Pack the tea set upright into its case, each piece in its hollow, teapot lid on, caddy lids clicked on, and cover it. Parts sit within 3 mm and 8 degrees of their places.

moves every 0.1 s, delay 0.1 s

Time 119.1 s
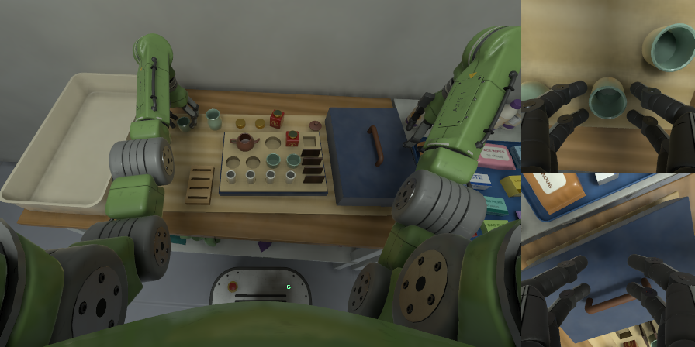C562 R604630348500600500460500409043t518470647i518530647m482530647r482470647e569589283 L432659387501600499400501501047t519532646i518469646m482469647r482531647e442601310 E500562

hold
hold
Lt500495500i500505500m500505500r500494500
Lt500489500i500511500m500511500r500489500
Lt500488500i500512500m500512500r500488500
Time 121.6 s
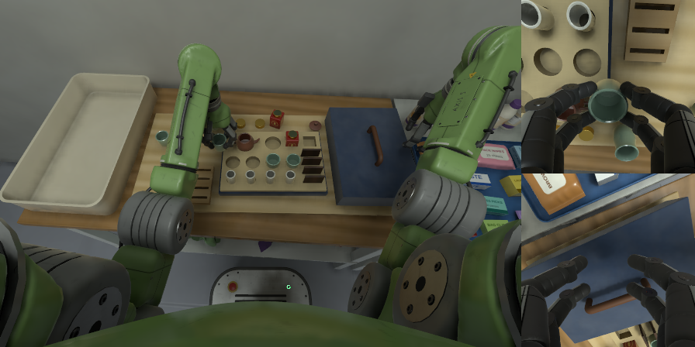C562 R604630349500600500460500409043t518470647i518530647m482530647r482470647e568589284 L472642351500600501400500501024t519520646i518480646m482480646r482520646e456599276 E500562

L512522488
L502518496
L499509499
hold
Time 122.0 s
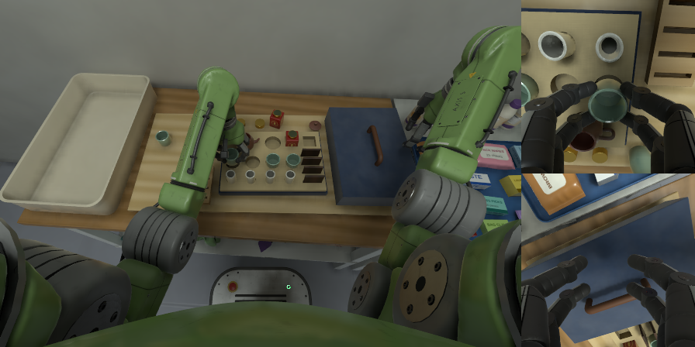C562 R604630349500600500460500409043t518470647i518530647m482530647r482470647e569589284 L477649347500600500400500501024t519520646i518480646m482480646r482520646e457603274 E500562

hold
hold
L500503497504500500500
L500506496507500500500
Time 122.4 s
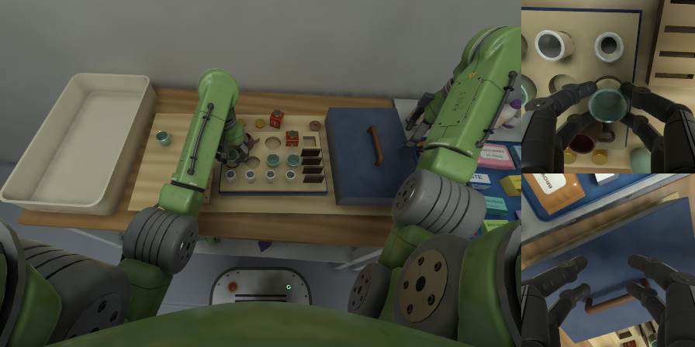C562 R604630349500600500460500409043t518470647i518530647m482530647r482470647e568589284 L477649347500600500400500501024t519520646i518480646m482480646r482520646e456604273 E500562

L500507496506500500500
L499505498
L499505498499500500500
L499504498497500500500
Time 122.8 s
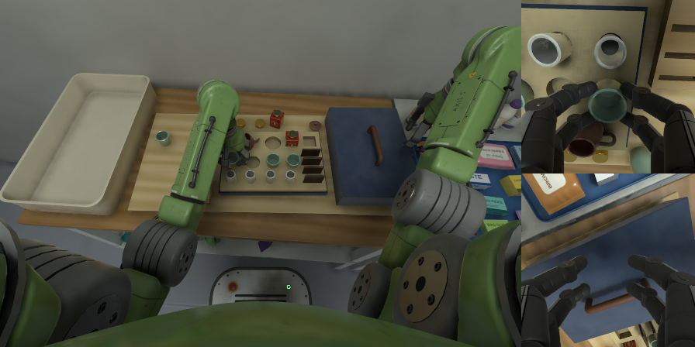C562 R604630349500600500460500409043t518470647i518530647m482530647r482470647e569589284 L477652346500600507400500500024t519520646i518480646m482480646r482520646e456607270 E500562

L499508500495500500500
L499512501494500500500
L500509500
hold
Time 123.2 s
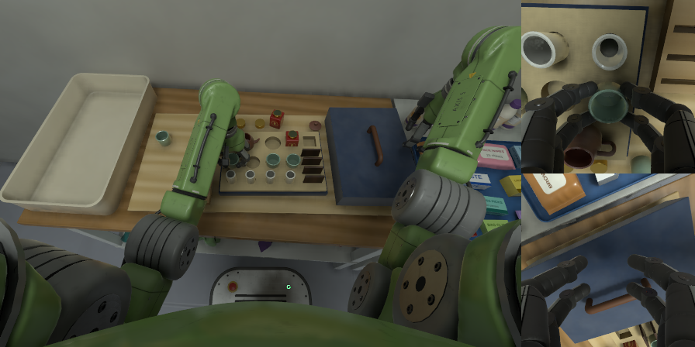C562 R604630349500600500460500409043t518470647i518530647m482530647r482470647e568589284 L477656346500600500400500500023t519520646i518481646m482481646r482520646e457606273 E500562

hold
Lt499497500i500505499m500505499r500494499
Lt500499500i500502500m500502500r500498500
L499499499t500501500i500499500m500499500r500501500
L499498499i500499500m500499500r500501500
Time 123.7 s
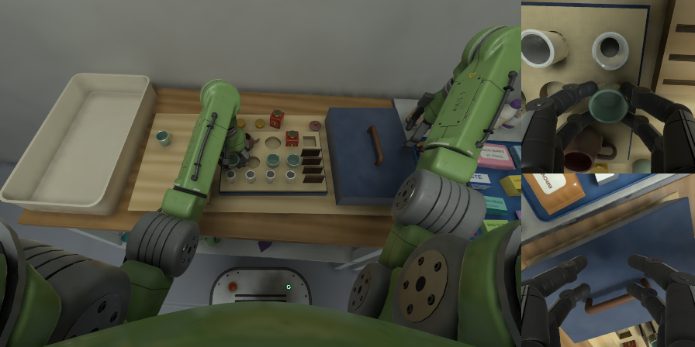C562 R604630349500600500460500409043t518470647i518530647m482530647r482470647e568589284 L477656347500600500400500501025t519521646i518480646m482480646r482521646e457606273 E500562

L499497499t500502500i500498500m500498500r500502500
L499493499t500503500i500497500m500498500r500502500
L499481499t500506500i500494500m500493500r500506500
L496469500t500507500i500493500m500492500r500507500
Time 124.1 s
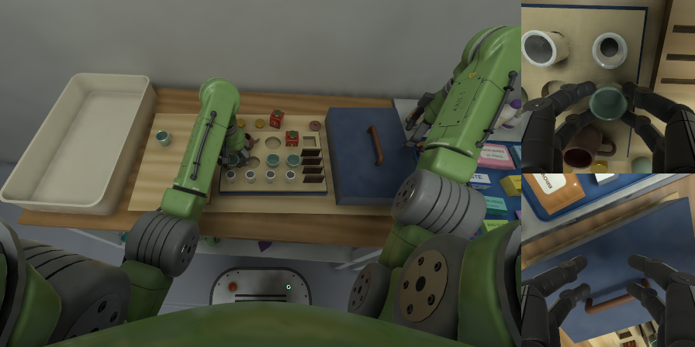C562 R604630349500600500460500409043t518470647i518530647m482530647r482470647e569589284 L477652346500600500400500501031t519524646i518477646m482477646r482524646e457604273 E500562

L483467506i500494500
L469474512i500496500
L456486518
L448496521t499501500r500501500
